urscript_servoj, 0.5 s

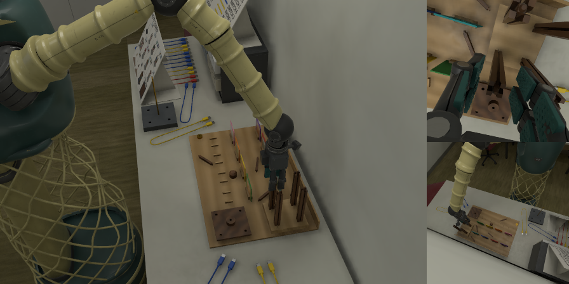R joints 120 9 -21 88 26 -35 -32, 774 -496 1004, 0 1 -100, -13 -99 -1, 45. Torso joints 837. Base. Camera 367 -1327 2068, 17 70 -70, 96 -29 -5
servoj([2.0939, 0.1573, -0.3733, 1.5398, 0.4461, -0.6161, -0.5626])
rq_move(153)
set_torso([0.837])
set_base([0.000, 0.000, 0.0000])

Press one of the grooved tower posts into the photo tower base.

servoj([2.0734, 0.1632, -0.3658, 1.5355, 0.4551, -0.5973, -0.5714])
rq_move(155)
set_base([0.000, 0.000, 0.0001])
